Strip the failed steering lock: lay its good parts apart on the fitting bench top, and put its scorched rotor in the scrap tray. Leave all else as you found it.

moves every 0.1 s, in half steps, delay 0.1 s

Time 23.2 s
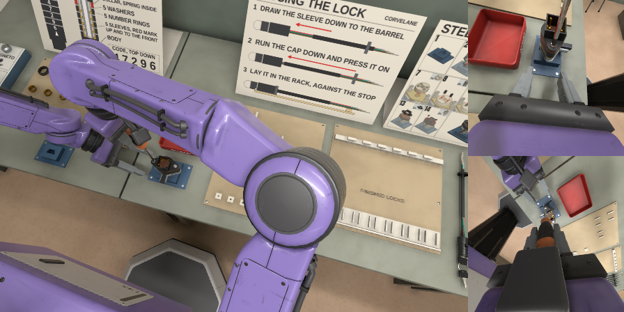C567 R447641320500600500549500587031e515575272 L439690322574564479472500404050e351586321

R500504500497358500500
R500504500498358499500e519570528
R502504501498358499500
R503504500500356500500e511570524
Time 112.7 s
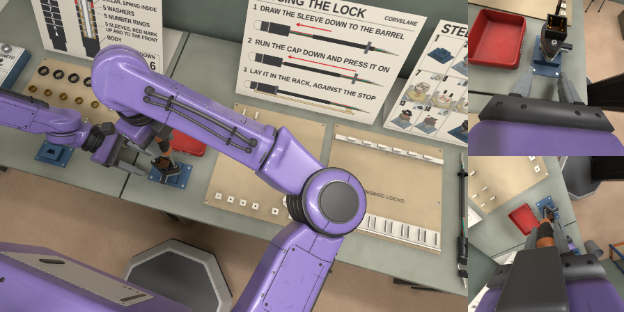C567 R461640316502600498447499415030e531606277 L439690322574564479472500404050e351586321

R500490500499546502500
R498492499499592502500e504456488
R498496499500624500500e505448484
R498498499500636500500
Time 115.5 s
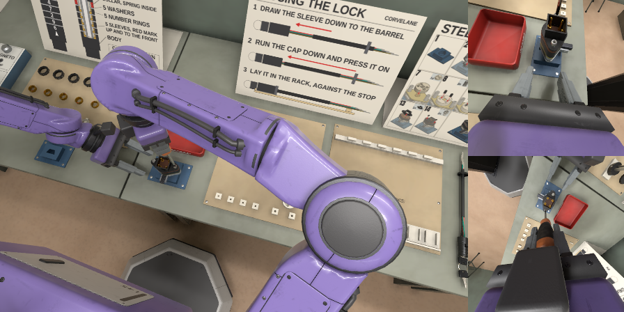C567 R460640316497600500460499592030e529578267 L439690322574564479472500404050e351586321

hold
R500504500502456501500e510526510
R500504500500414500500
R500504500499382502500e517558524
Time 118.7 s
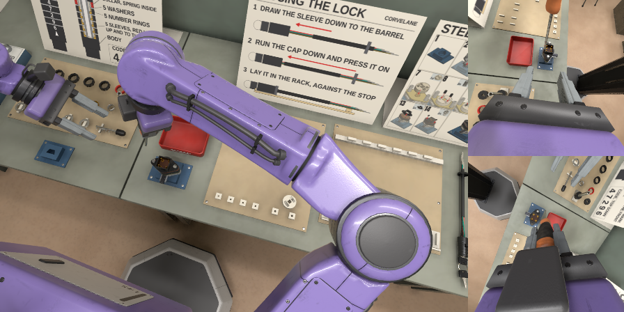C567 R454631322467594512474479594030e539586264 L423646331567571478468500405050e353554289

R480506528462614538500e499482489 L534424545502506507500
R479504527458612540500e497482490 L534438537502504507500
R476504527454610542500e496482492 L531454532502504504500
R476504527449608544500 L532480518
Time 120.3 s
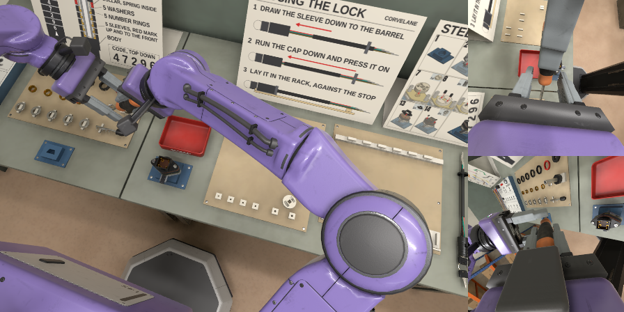C567 R443633337436572527567569475030e534576261 L439640337562575477465501406050e372550290

hold
hold
L500500500500500500460
L500500500500500500460
L500500500500500500467
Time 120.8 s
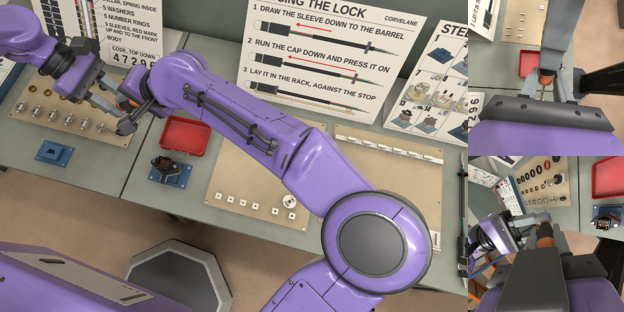C567 R443633336436572526568569475030e534576261 L439640338562575477465501406027e372550290

hold
hold
hold
R500500500500502500525
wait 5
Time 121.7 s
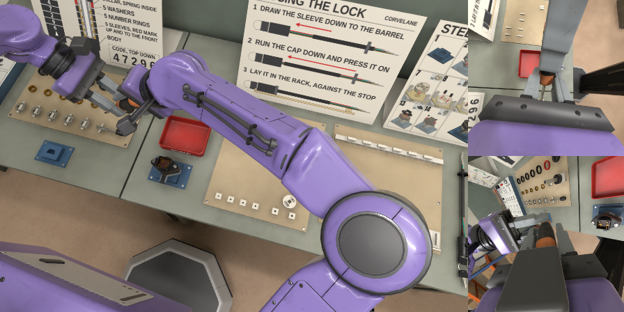C567 R443633337436572527567569475055e534576261 L439641338562575477465501406027e372550291

R509490495
R524472489
R553452478499502502500
R581436465495504506500
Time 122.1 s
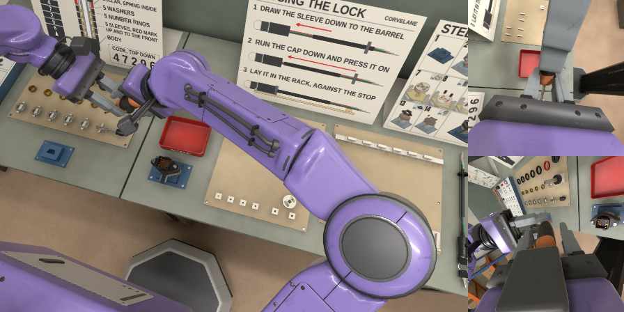C567 R445632336436572527567569475055e535576260 L439641338562575477465501406027e372550291

R607452449483516518500e583522412
R621492435466534537500
R625532426450546553460
R625556423440552559460
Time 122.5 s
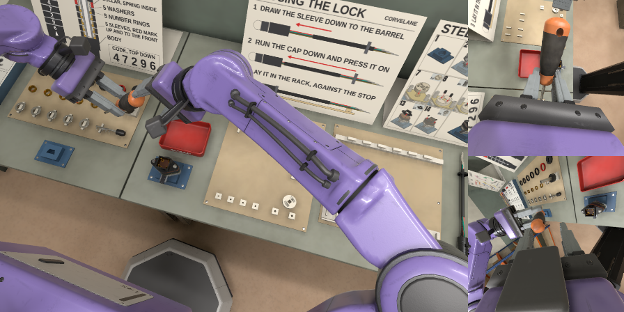C567 R461624328432568527558573463055e548578246 L439640338562575477465501406027e372550291

R625564420436548561460
R625566420431544560483
R623566419429540561500
R625566420426536561500
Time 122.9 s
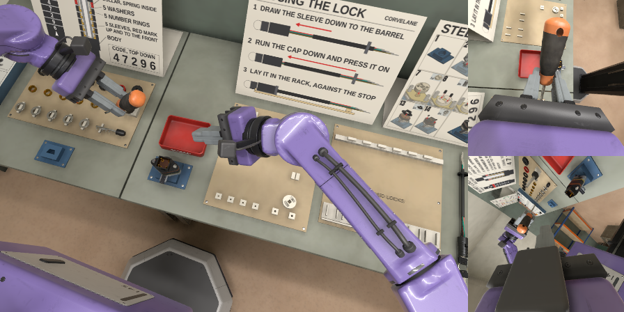C567 R483634315419551528515566426000e562595224 L439641338562575477465501406027e372550291

R621564422426530561500
R617562427428524558500
R600554436437518550500
R578542450450512537500
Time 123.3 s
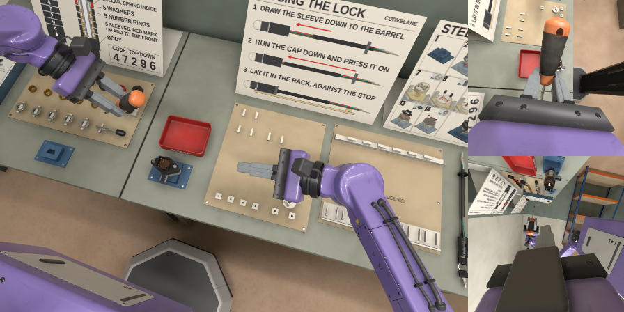C567 R504644302409531528480528406000e564611205 L439640337562575477465501406027e372550291

R550528466466506524500
R527514483
hold
R501502498
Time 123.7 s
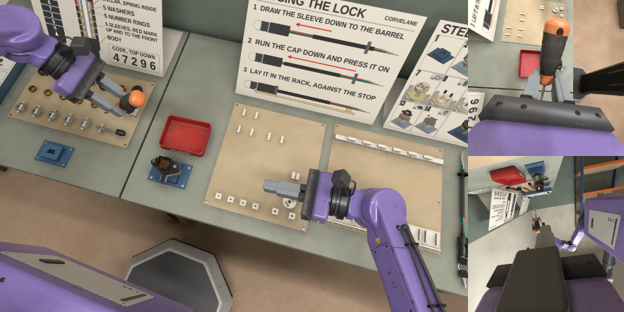C567 R515650295406521527472501404000e563616199 L439640337562575477465501406027e372550291

hold
hold
L510504503511514499500
L522512507527532498500
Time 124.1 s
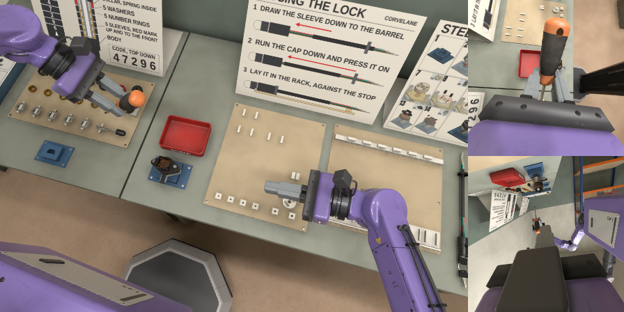C567 R515650295406521527473500404000e563616199 L439641338562575477465501406027e372550291

L537522514547556499500
L549528521561572500500
L556532526568588501500
L557534528571598500500
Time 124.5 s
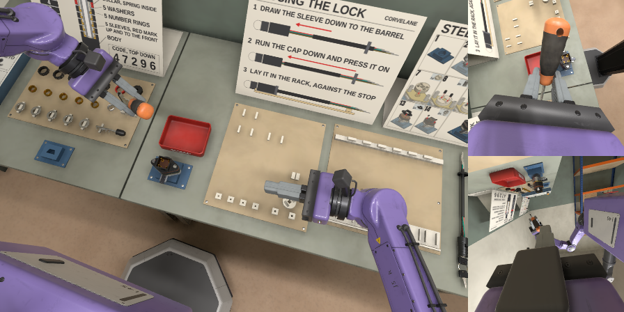C567 R515650295406521527473500404000e563616199 L446644340555581479436525427027e376551294

L552534531570604502500
L549536534567606502500
L546536539562608506500e556532532
L544538545556610506500e558538533
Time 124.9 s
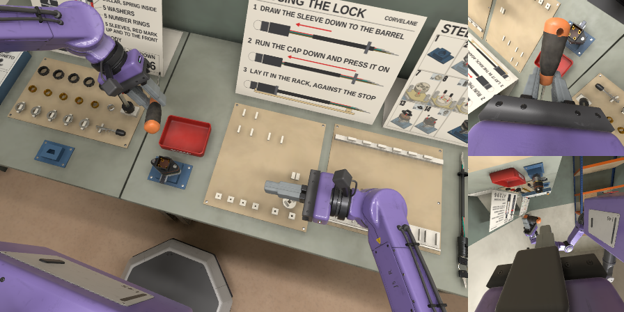C567 R515650295406521527473500404000e563616199 L455651346542589484409541493027e385555300

L541538551552614508500
L536540557548616510500
L530540562545618511500
L523542567541618512500
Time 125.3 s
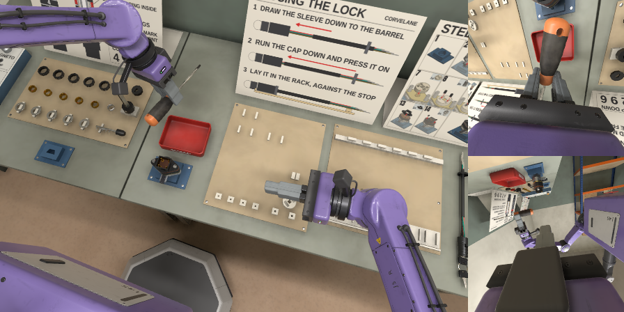C567 R515650295406521527473500404000e563616199 L462658355527596489428528563027e395563307

L516542569536618516500
L514542570532620518500
L510544564526620518500
L507550559521616519500
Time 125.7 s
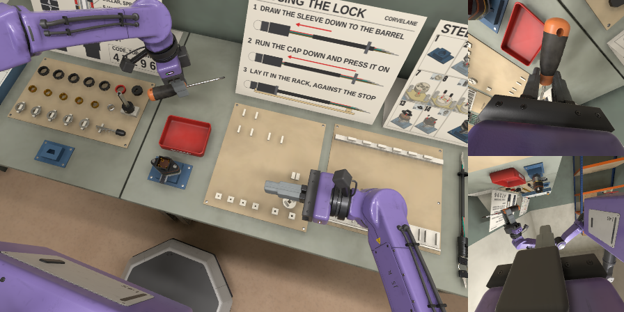C567 R515650295406521527473500404000e563616199 L465665366512599495488507599027e402575315

L507574552515590517500
L506598543508560512500
L506608528505530507500
L502600514
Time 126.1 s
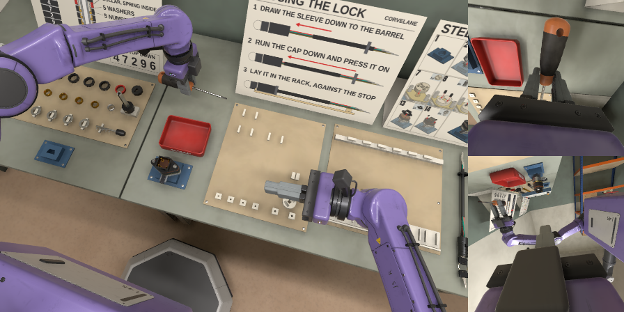C567 R515650295406521527473500404000e563616199 L467678375501600499538501593027e409591320

L499576504
L497554500
L498540499
L498532499
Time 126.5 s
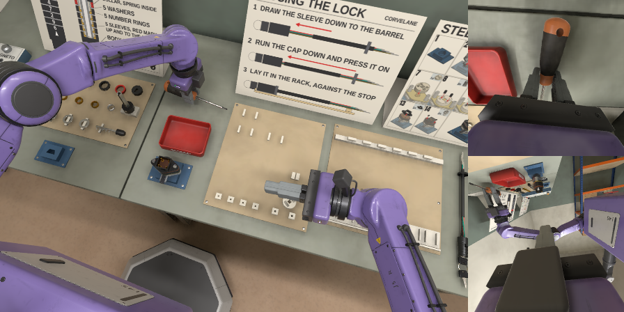C567 R515650295406521527473500404000e563616199 L467691376500600500540500591027e412602321

L500520500
L500510500
hold
hold
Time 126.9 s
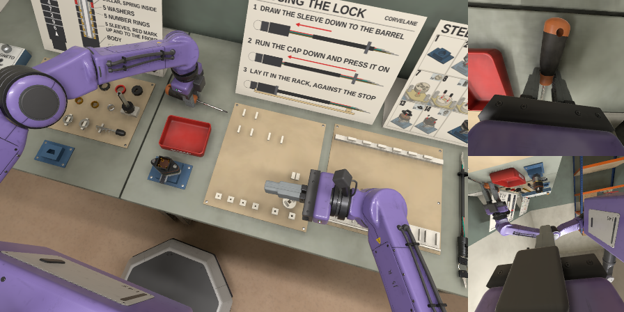C567 R515650295406521527473500404000e563616199 L467695376501600500540500592027e413605322

hold
hold
L500498500500500500517
hold
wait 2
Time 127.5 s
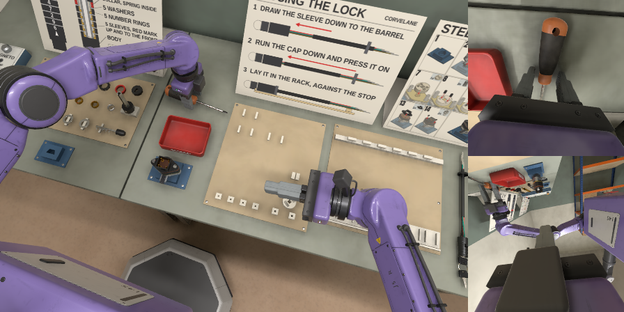C567 R515650295406521527473500404000e563616199 L467695376501600500540500592044e413605322

L498496499
L498474499
L498446499
L496406492
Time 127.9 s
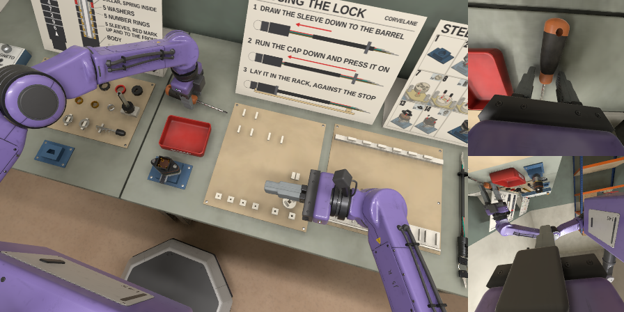C567 R515650295406521527473500404000e563616199 L467693376501600500540500592044e413603322

L492378475500498500500
L482370439500496500500
L472382404500492500500
L460402374499492502500
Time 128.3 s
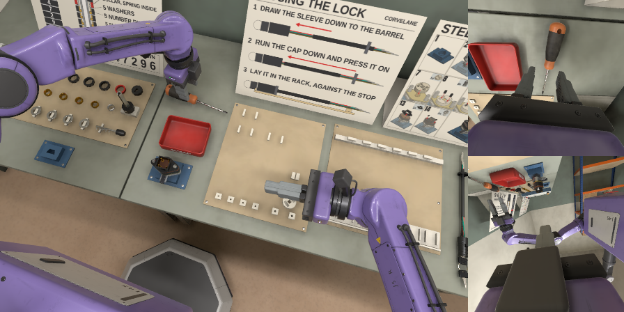C567 R515650295406521527473500404000e563616199 L466675372501600501539499592044e409588319

L453424357499490502500
L444450348496490502500
L438476346496490502500
L436500352496490502500
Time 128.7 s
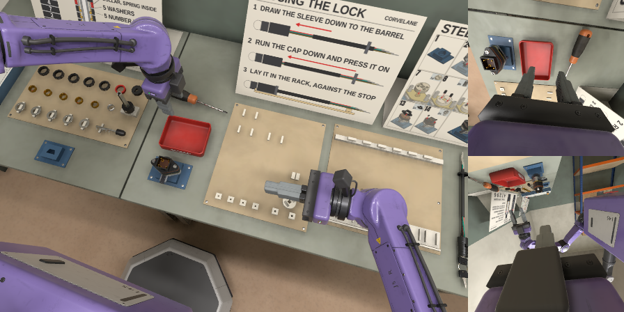C567 R515650295406521527473500404000e563616199 L459661349501600501534498594044e399564306

L438516363499490502500
L449522390
L461520420499496502500
L476512456
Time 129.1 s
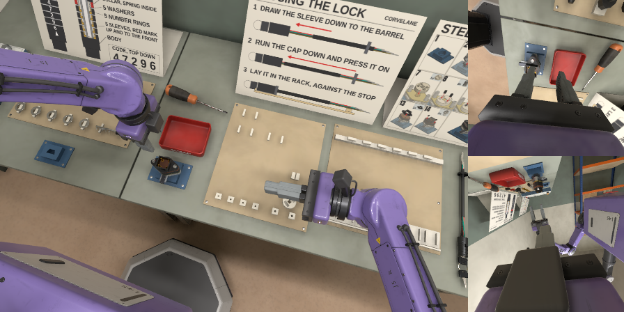C567 R515650295406521527473500404000e563616199 L448662326501600501529498596044e393553293

L488506480497498500500
hold
hold
hold
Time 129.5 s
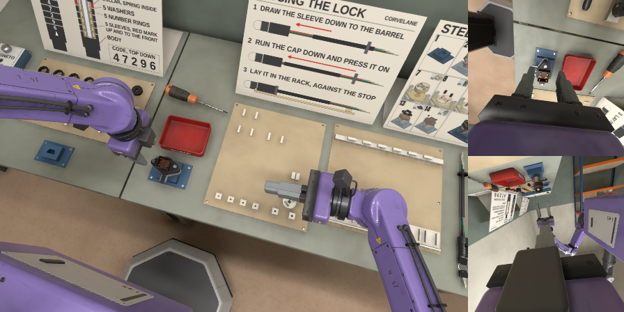C567 R515650295406521527473500404000e563616199 L445664320500600500528499596044e391551290

L500518500500500500478
L500538500
L500554500
L502558501
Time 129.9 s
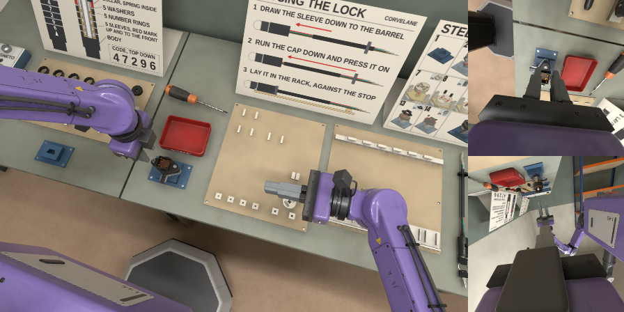C567 R515650295406521527473500404000e563616199 L445666320500600500528500596022e393552291

L500550500
L500540500
L500528500
L500520500
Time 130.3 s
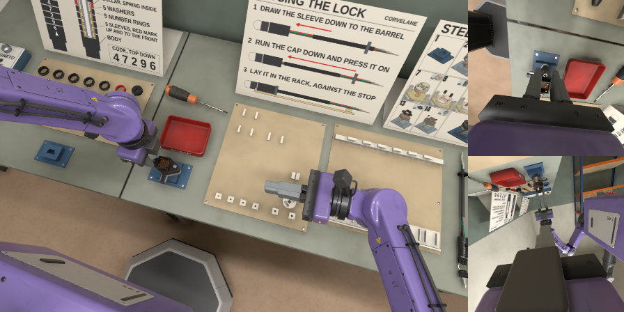C567 R515650295406521527473500404000e563616199 L445675320500600500528500596022e398556295

L500512500
hold
hold
hold
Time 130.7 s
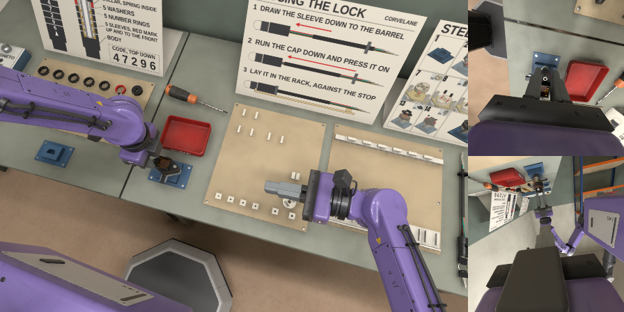C567 R515650295406521527473500404000e563616199 L446678320500600500528500596022e400557296

L500500500500500500478
hold
hold
hold
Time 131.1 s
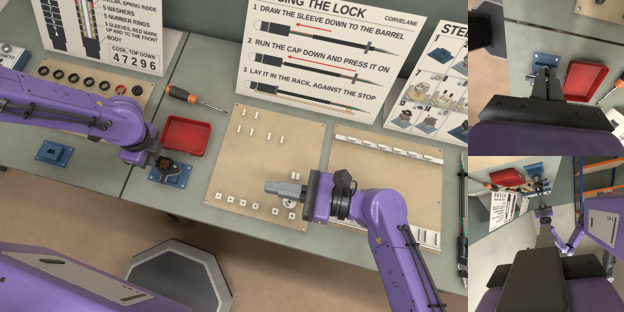C567 R515650295406521527473500404000e563616199 L446678320500600500528500596008e400557296

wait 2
L498490499
L498482499
L498482499
hold
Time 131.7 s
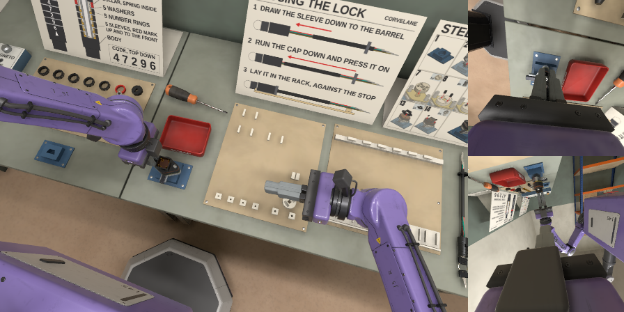C567 R515650295406521527473500404000e563616199 L445677320500600500528500596008e399556295

hold
hold
L502484501
L506470502
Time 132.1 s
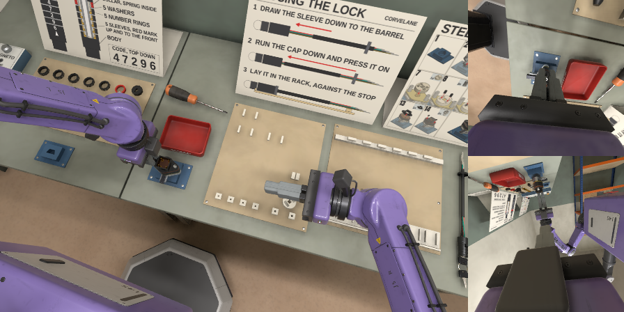C567 R515650295406521527473500404000e563616199 L445675320500600500528500596008e398556295

L527462508
L554466515
L584478526
L603492531
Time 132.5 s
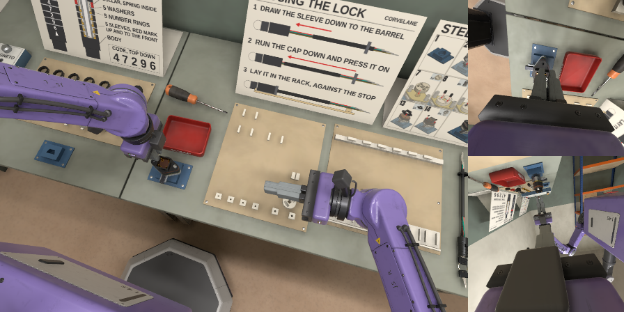C567 R515650295406521527473500404000e563616199 L451669322500600500528499596008e398555294

L609512533
L608530532
L601550527e570576540
L593566525e557588553
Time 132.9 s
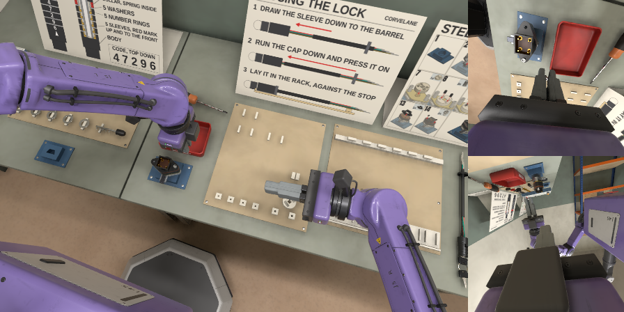C567 R515650295406521527473500404000e563616199 L469672328499600500528500596008e409563298

L571576520e539590557
L547580515e526584551
L524576509e517566537
L509570505e512556530
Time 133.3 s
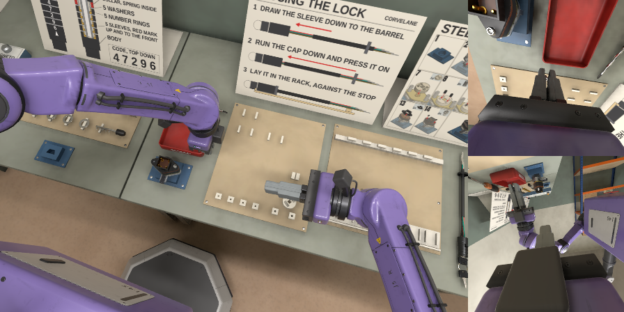C567 R515650295406521527473500404000e563616199 L481684331499600500528500596008e418578307

L502558501e508542522
L500546500e503534518
L500526500
L500512500
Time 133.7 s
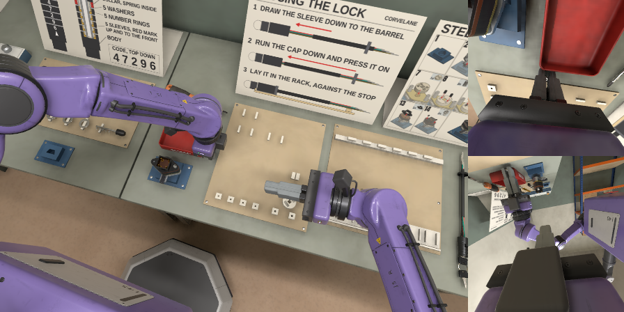C567 R515650295406521527473500404000e563616199 L482694331500600500528500596008e419586311

hold
hold
hold
L500500500500500500514
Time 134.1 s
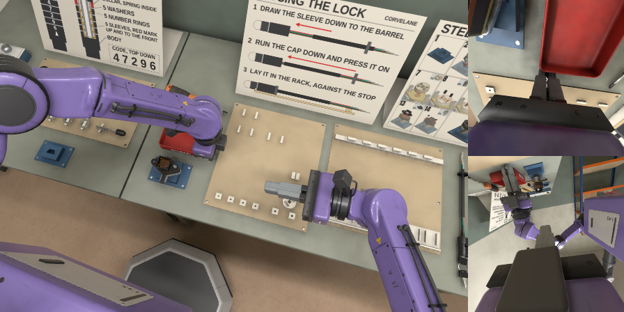C567 R515650295406521527473500404000e563616199 L482695331500600500528500596008e419587312

L500500500500500500508
hold
hold
L498494499
L497468500
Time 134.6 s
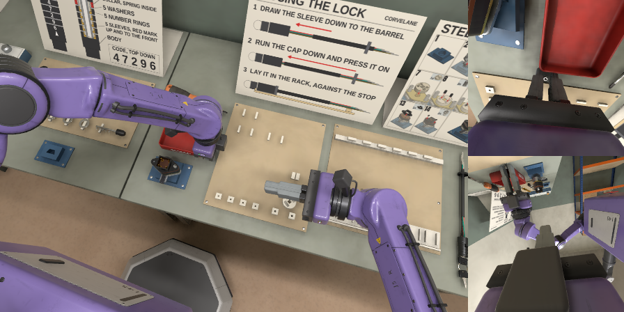C567 R515650295406521527473500404000e563616199 L482695331500600500528500596016e419587312

L496436499
L480404487
L459390468
L431398445
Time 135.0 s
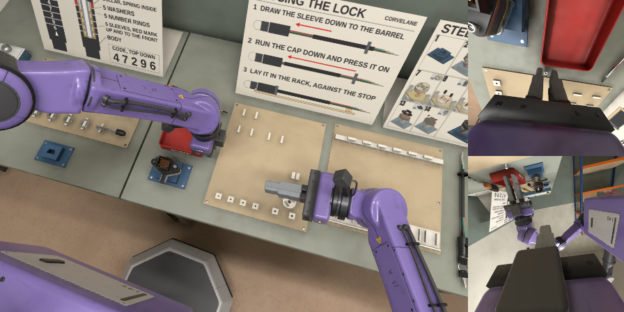C567 R515650295406521527473500404000e563616199 L481686331500600501528499596016e416581310

L412422430499500502506
L410466431
L422502441
L449524462
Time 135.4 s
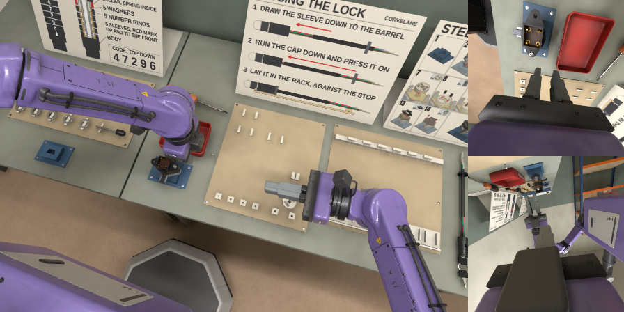C567 R515650295406521527473500404000e563616200 L468672320501600501528499596022e404565304

L475530480
L492526494e504512511
L498522499e506512512
L500514500
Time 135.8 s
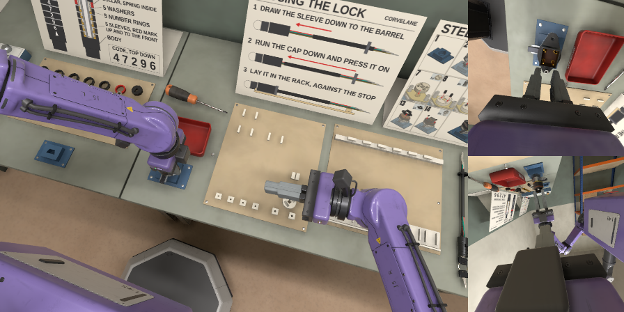C567 R515650295406521527473500404000e563616199 L462676316500600500528500596022e402563303

hold
hold
hold
L498500499500500500478
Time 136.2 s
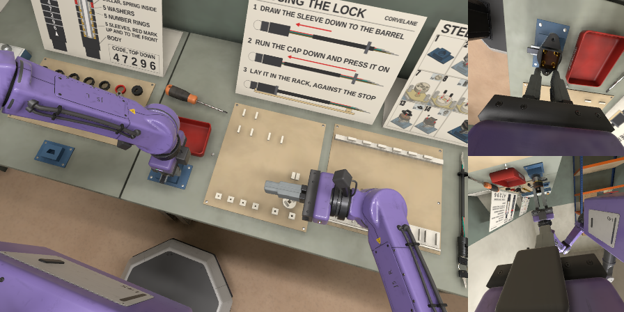C567 R515650295406521527473500404000e563616199 L462678316500600500528500596022e403564304

hold
hold
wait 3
L500490500
L498482499
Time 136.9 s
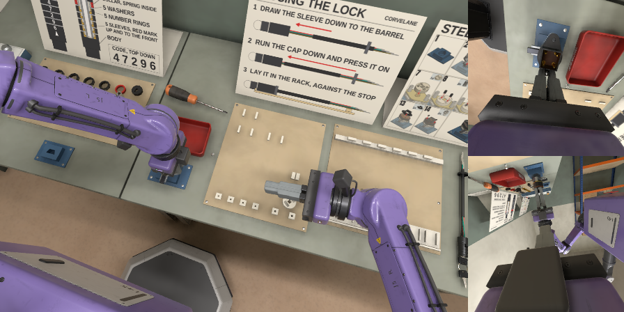C567 R515650295406521527473500404000e563616199 L462678316500600500528500596008e403564304

L498482499
hold
hold
hold
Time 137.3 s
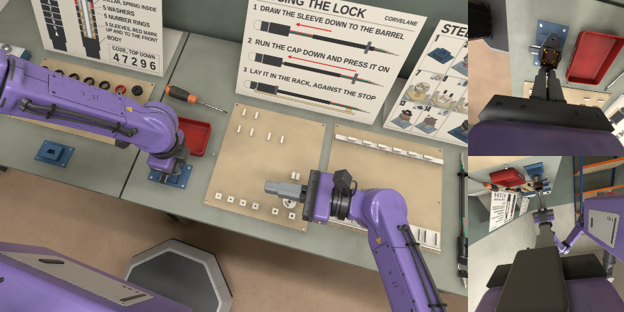C567 R515650295406521527473500404000e563616199 L462675315500600500527500596008e402563303

L502486501
L501472506
L503462535
L504466569
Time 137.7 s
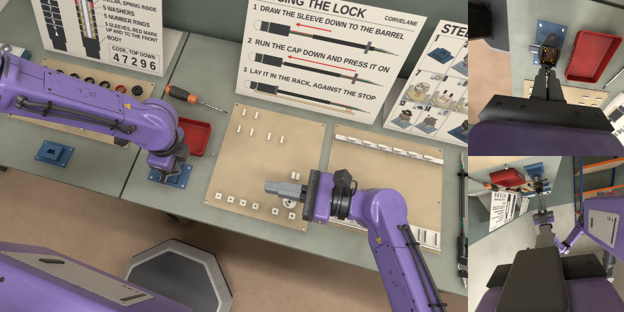C567 R515650295406521527473500404000e563616199 L462672316500600500528500596008e401562303

L506486605
L506508625
L508526631
L508536634
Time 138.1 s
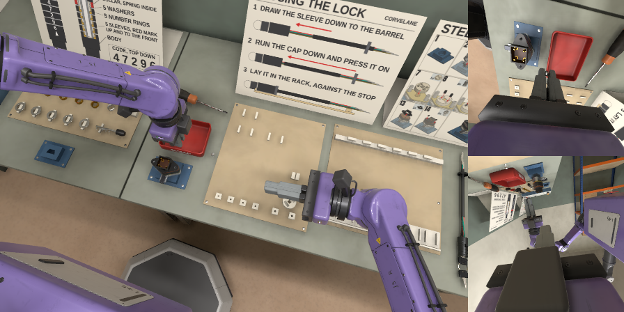C567 R515650295406521527473500404000e563616199 L463670333500600499528501596008e398566309

L508540634
L507544629
L505554609
L505566581
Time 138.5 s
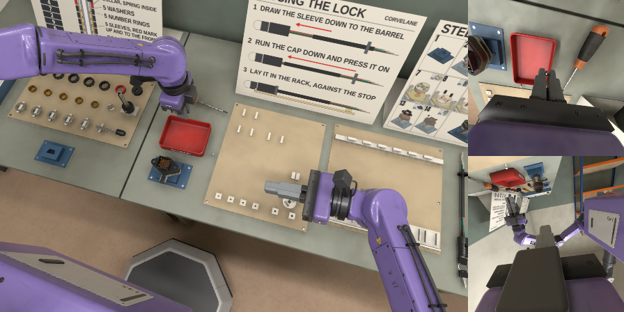C567 R515650295406521527472500404000e563616199 L464677356499600499528501596008e401579318

L504566547
L502560520
L502552504e507536511
L500546500
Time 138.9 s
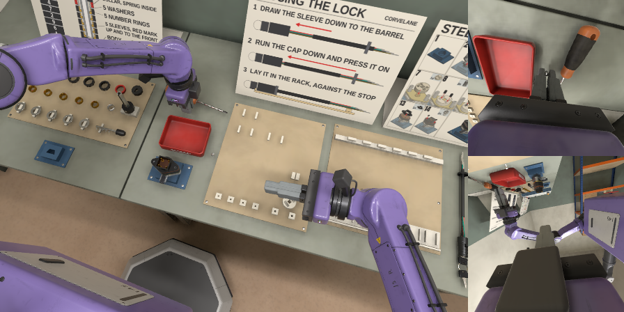C567 R515650295406521527473500404000e563616199 L465688364500600500528500596008e405591322

L500538500
L500528500
hold
hold
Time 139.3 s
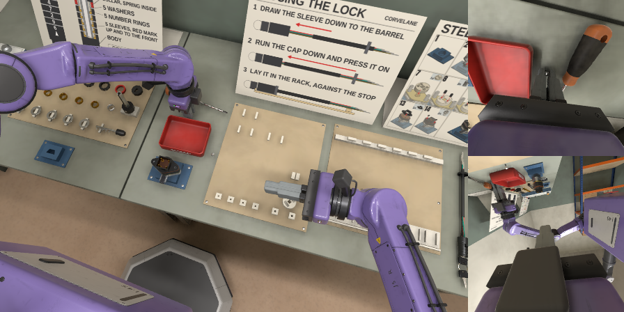C567 R515650295406521527473500404000e563616199 L465695364500600500528500596008e406596323

hold
L498500499500500500514
L500500500500500500508
hold
L500500500
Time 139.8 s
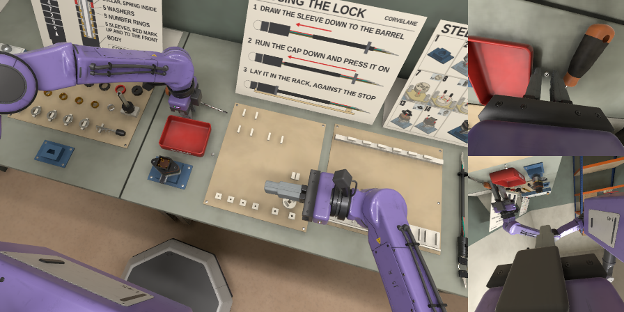C567 R515650295406521527473500404000e563616199 L465695364500600500528500596016e406596323

L500494500
L500466500
L498432496
L492414468
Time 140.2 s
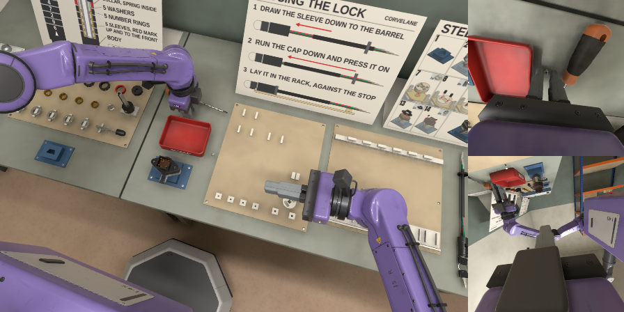C567 R515650295406521527473500404000e563616199 L465692364500600500528500596016e406595323

L484414436
L475428406
L470440389499500502529
L469452378
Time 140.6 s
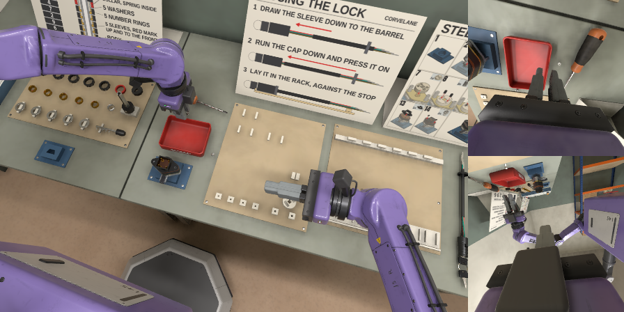C567 R515650295406521527473500404000e563616199 L462678353500600501527499596016e401581319

L469458375e462424452
L469468373497502500500e466432450
L467478374e473442450
L472498391e488456457
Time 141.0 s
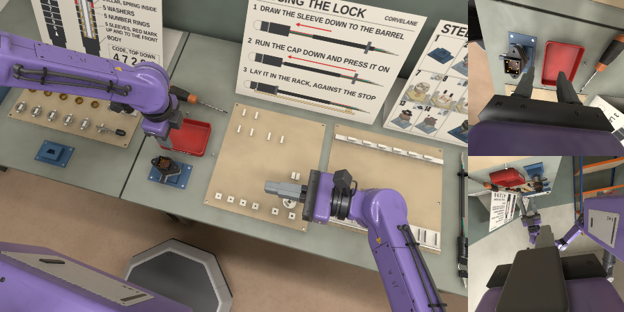C567 R515650295406521527473500404000e563616199 L456671329500600501528499596045e394564308

L477516413e501474470
L486528448e510492487
L494532475e514504501
L498528493
